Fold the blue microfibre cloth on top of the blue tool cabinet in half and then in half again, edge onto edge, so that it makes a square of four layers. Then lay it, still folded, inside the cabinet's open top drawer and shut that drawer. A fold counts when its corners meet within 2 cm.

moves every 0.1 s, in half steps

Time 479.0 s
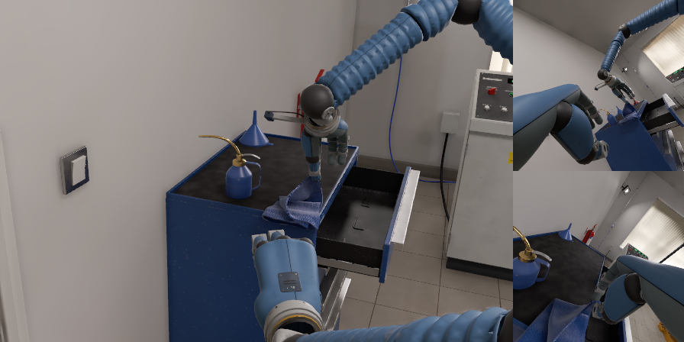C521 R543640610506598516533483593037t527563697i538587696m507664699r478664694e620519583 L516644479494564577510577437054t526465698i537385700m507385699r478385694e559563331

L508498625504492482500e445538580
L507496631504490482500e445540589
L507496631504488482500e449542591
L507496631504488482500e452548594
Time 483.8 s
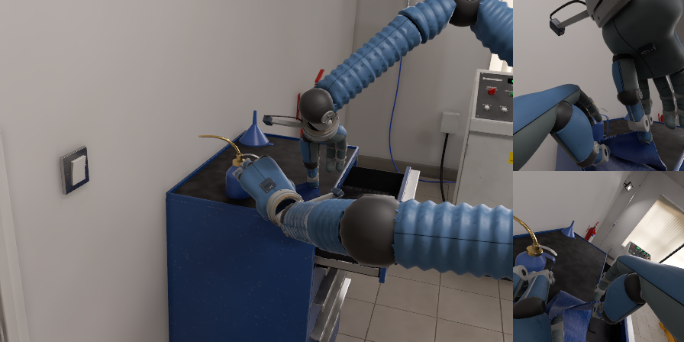C521 R541643605505599514532485594037t527563697i538587696m507664699r478664694e619519580 L511650604507556582563561453065t526471698i537380700m507379699r478379694e547592434

L496494498
hold
hold
hold
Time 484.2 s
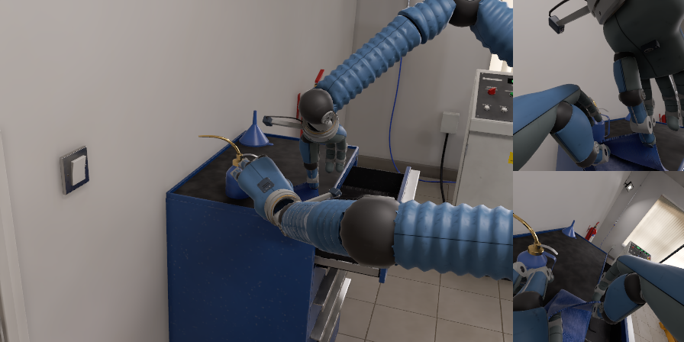C521 R541643604505599514532486594037t527563697i538587696m507664699r478664694e618520580 L510650604507556583564561453065t526471698i537380700m507379699r478379694e547593435

Lt500501500
hold
R500496496
R499494493
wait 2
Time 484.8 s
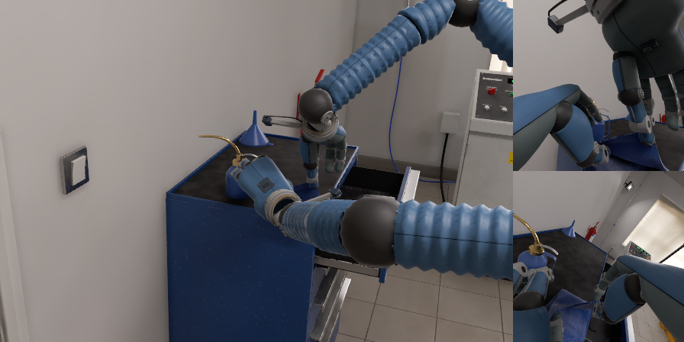C521 R541643604505599513532486594037t527563697i538587696m507664699r478664694e618520580 L510650604506556583564561453066t526471698i537380700m507379699r478379694e548593435

R503496495
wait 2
L502494501
L500492504
L497492507
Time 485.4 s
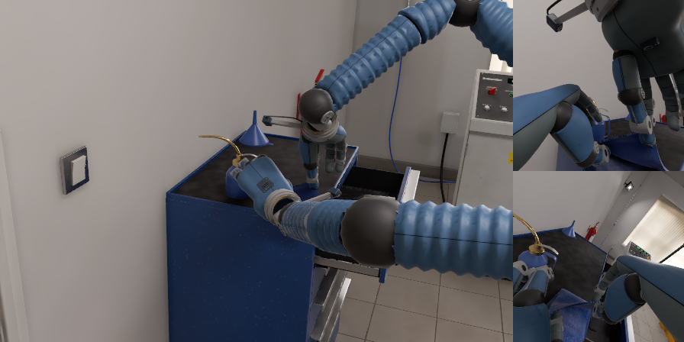C521 R541643604505599514532486594037t527563697i538587696m507664699r478664694e618520580 L510650605507556583564561453066t526471698i537380700m507379699r478379694e548593436

L497492507
L497492507502498501500
L497490505
L501492503
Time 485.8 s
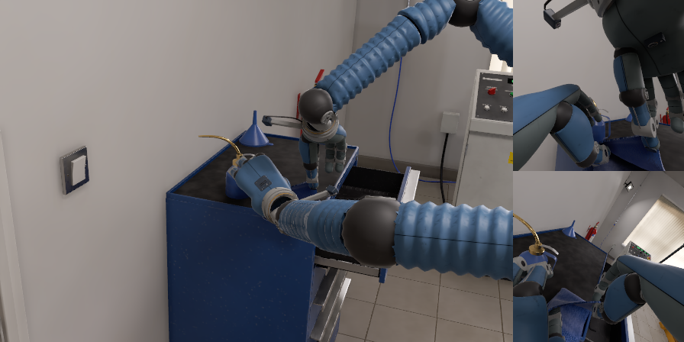C521 R541643604505599514532486594037t527563697i538587696m507664699r478664694e618520580 L509650607506556583564562454066t526471698i537380700m507379699r478379694e549594437

hold
L504494497
Lt500499500
hold
R502498496
R499502493497500501500 L506494492
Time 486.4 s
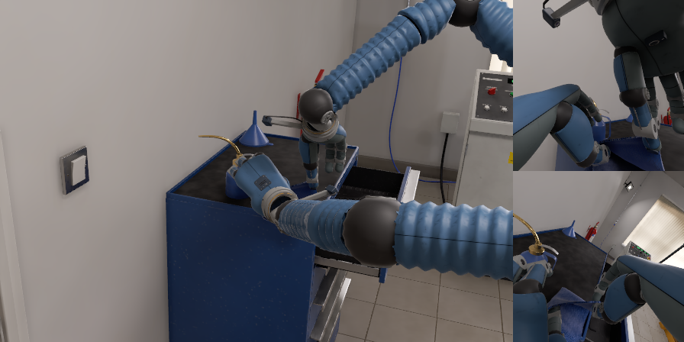C521 R541643604505599514532486594037t527563697i538587696m507664699r478664694e618520580 L508649607506556583564562454065t526471698i537380700m507379699r478379694e549594438

R498508486495502502500 L507496490
R495512482494502504500 L509496486
R494514480494500504500 L509496486
R494514480495500502500 L510496487e504518497
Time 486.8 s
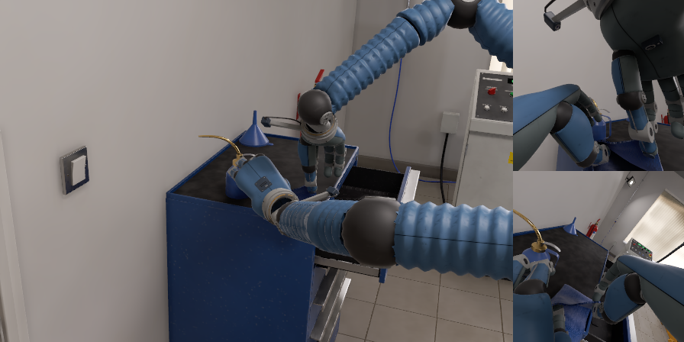C521 R540645601503599510533489594037t527563697i538587696m507664699r478664694e618521581 L508650606505556583564562454065t526471698i537380700m507379699r478379694e548594437

R496514480495500502500 L509496486
R497510483495500502500 L507494481
R499506488 L504494473
R500502491497500501500 L502492468t500501500
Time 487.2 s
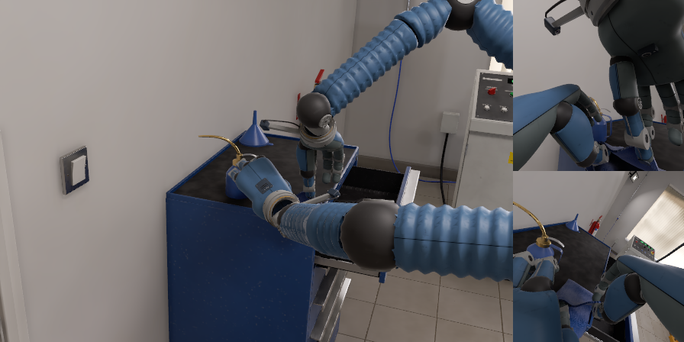C521 R539648599502600507533492594037t527563697i538587696m507664699r478664694e616522581 L508650603505556583564562454065t526471698i537380700m507379699r478379694e547594434

R500500491 L503488466500502500500
L501488465
L501488465
R502498496 L502488463
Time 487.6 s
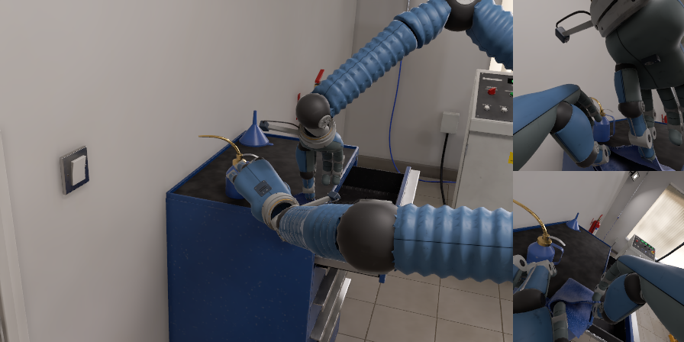C521 R538648598502600507533493594037t527563697i538587696m507664699r478664694e616522581 L508649597505556583564562454066t526471698i537380700m507379699r478379694e545592428

R502498496 L499486460
R502500496 L497480450
R501498494 L497476439
R501498494 L498476428499502502500e484498440
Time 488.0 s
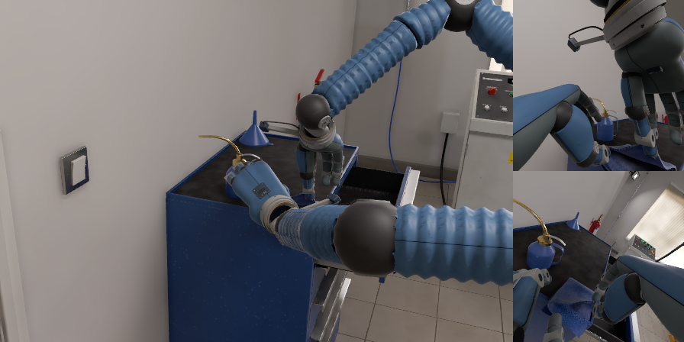C521 R538649598502600506533493594037t527563697i538587696m507664699r478664694e616523581 L506647590505556583564562454066t526471698i537380700m507379699r478379694e543588421

L501480421498504504500e485498433
R503498495 L508484407498508508500e485502418
R500498496502500501500 L513486391498510514500e487500399
R501500494 L516490375497512516500e491500383
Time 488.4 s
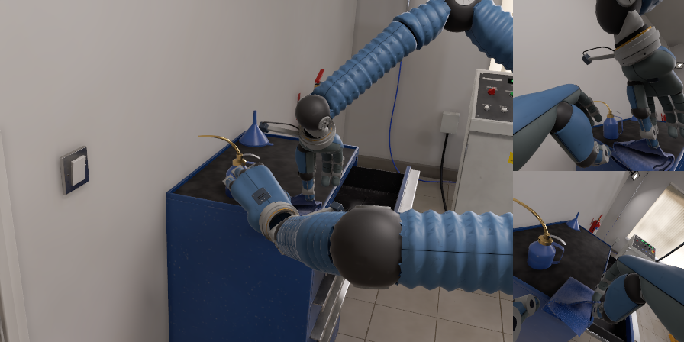C521 R538649597502600507533493594037t527563697i538587696m507664699r478664694e616523581 L506645574503557582560564453066t526471698i537380700m507379699r478379694e540584406

R500500491504500500500 L519492370498512519500
R502500492505500498500 L518492367498514519500
R500502491505500498500 L521494369496514518500
R499502493505500498500 L520494368496514518500
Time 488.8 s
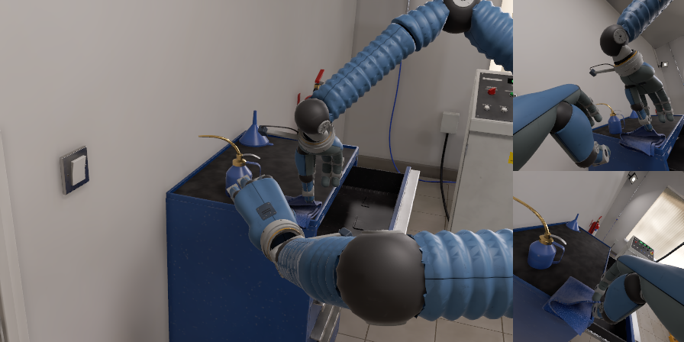C521 R538650596503600509533490594037t527563697i538587696m507664699r478664694e614524579 L508645551500559581549571449066t526471698i537380700m507379699r478379694e539582384

R499502493505500498500 L520494368496514518500e517492387
R501500494507500499500 L520494368496514518500e520490390
R502500492507500499500 L520494368497514516500e525486395
R502500492507500499500 L520494368497514516500e530474403
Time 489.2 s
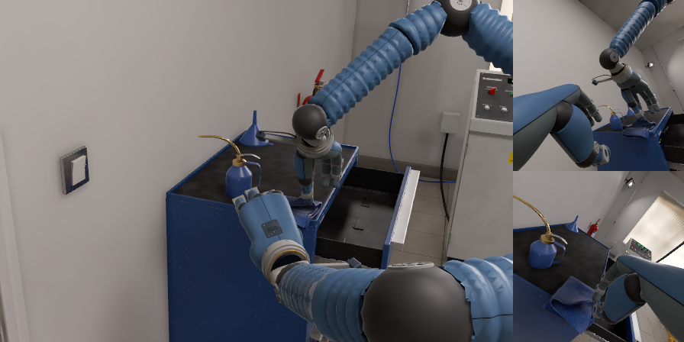C521 R538651595504599513533487593037t527563697i538587696m507664699r478664694e612525576 L511644527498561580537575444066t526471698i537380700m507379699r478379694e543579362

R499502493507500499500 L518496367496514518500e532464413
R501504494505500498500 L517500369494512517500e534460417
R501504494505500498500 L518500372494512517500e537458425
R501500494505500498500 L518496372494512517500e538456427
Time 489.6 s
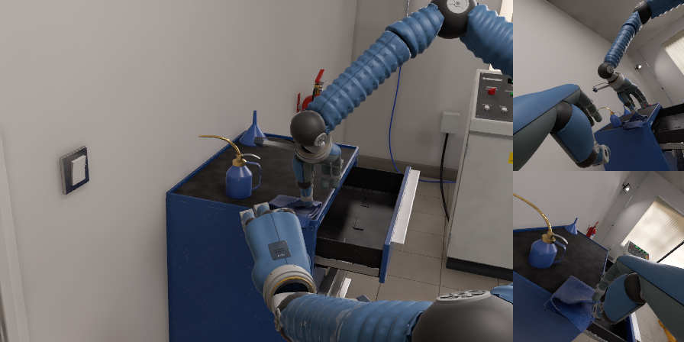C521 R537651594506598516533483593037t527563697i538587696m507664699r478664694e609526573 L513644504495561579524577441066t526471698i537380700m507379699r478379694e550574343

R501504494507500499500 L518498372494512517500e539458434
R502502496507500499500 L517496373494512517500e543456436
R500502496507498499500 L516498381493512515500e541460446
R504506497505500498500 L513502405495510511500e531474462
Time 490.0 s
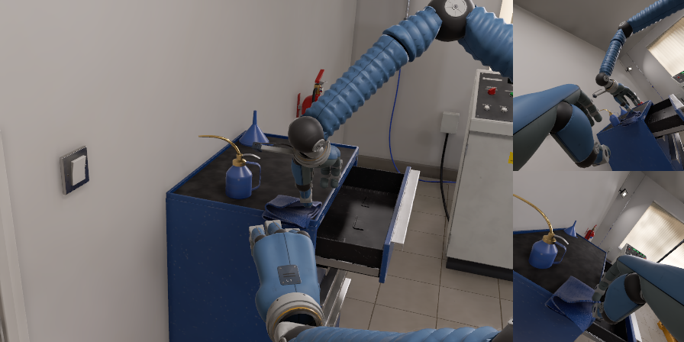C521 R537652593507598521533478592037t527563697i538587696m507664699r478664694e607528570 L515644481491562578511578439066t526471698i537380700m507379699r478379694e560569328

R502502496505500498500 L509496434497508507500e519478478
R501500498 L505498465496506505500e503486499
L504500486
hold
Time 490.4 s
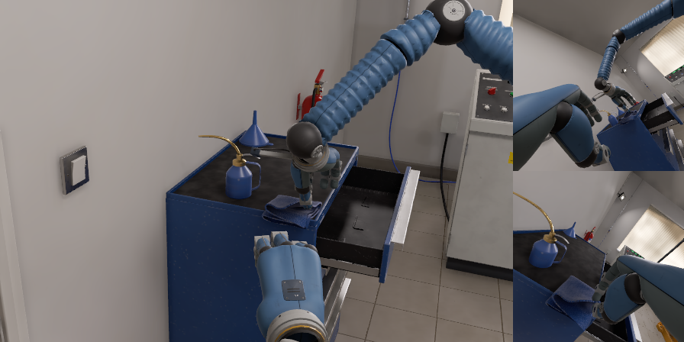C521 R537653593508597523533476591037t527563697i538587696m507664699r478664694e605529568 L516644472491563577506578438066t526471698i537380700m507379699r478379694e564566323

hold
hold
hold
hold
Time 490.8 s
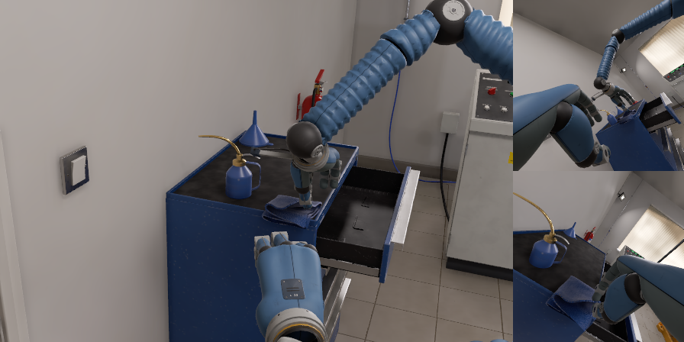C521 R536653592508597523532476591037t527563697i538587696m507664699r478664694e606529568 L516644472492564577506577437066t526471698i537380700m507379699r478379694e564566323

R505498503
R506498505 L503498504
hold
hold
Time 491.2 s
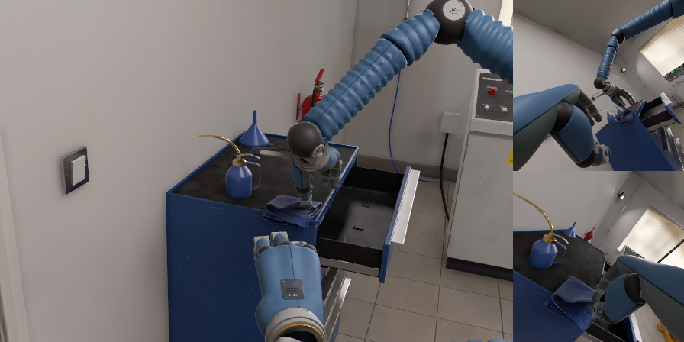C521 R537653593508597523533476591037t527563697i538587696m507664699r478664694e606528568 L516644472492564577506577437066t526471698i537380700m507379699r478379694e564566324

R504498502
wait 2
R502500496505500498500
R500500491513500495500
R498504481524498491500
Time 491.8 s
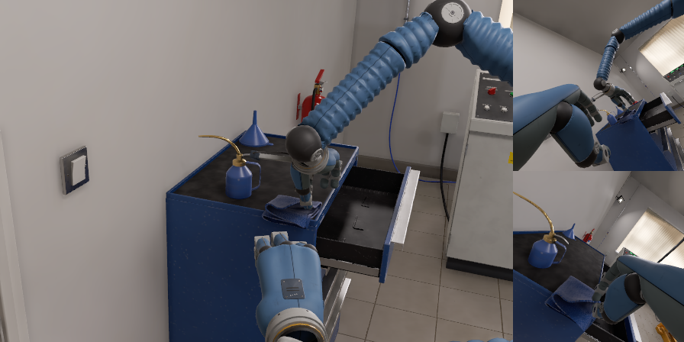C521 R537653592510596527532471590037t527563697i538587696m507664699r478664694e604530566 L516644472492564577506577437066t526471698i537380700m507379699r478379694e564566324

R495504478531498490500
R497508474532498488500 L502496501
R498508477531500490500
R499508479528500491500
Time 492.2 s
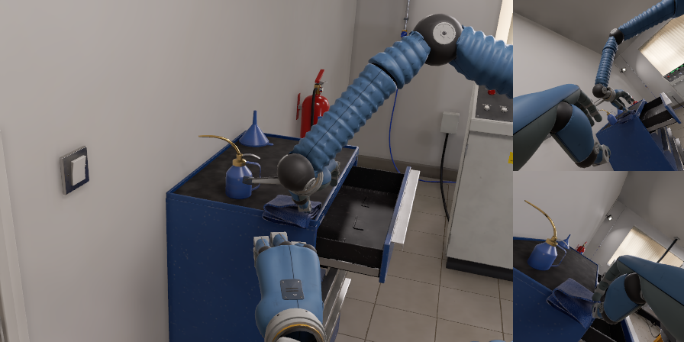C521 R536654589516588544529453583037t527563697i538587696m507664699r478664694e597538553 L516644472492564577506577437066t526471698i537380700m507379699r478379694e564566324

R499508484526498492500
R500506487520498494500
R500506491515498496500
R503502495510500498500
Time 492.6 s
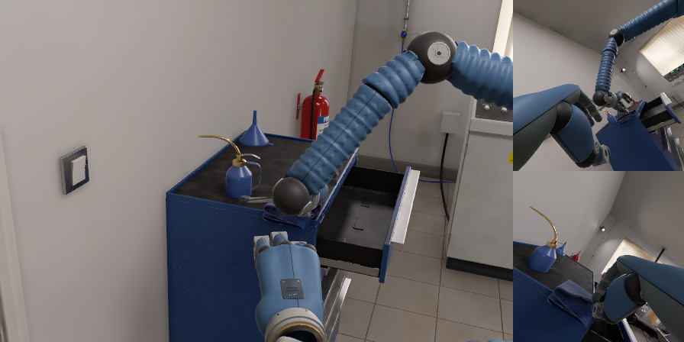C521 R535655587519581555527442577037t527563697i538587696m507664699r478664694e592546544 L516644472492564577506577437066t526471698i537380700m507379699r478379694e564566324

hold
hold
R504496502499498502500
hold
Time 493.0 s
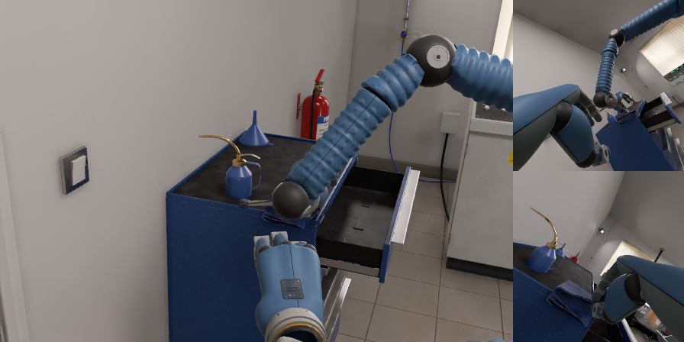C521 R535655587519581556526441576037t527563697i538587696m507664699r478664694e592547543 L516644472492564577506577437066t526471698i537380700m507379699r478379694e564566324

hold
hold
R501502498503500499500
R501504494506502496500
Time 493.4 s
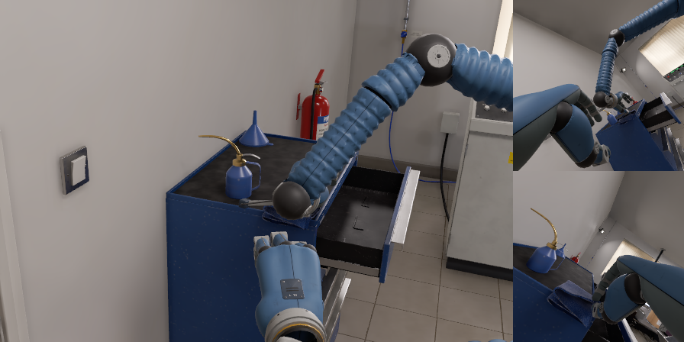C521 R535655587519580556526441576037t527563697i538587696m507664699r478664694e592547543 L516644472492564577506577437066t526471698i537380700m507379699r478379694e564566324

R500506491511500496500
R501504489511500496500
R501506489510500498500
R502504492510500498500
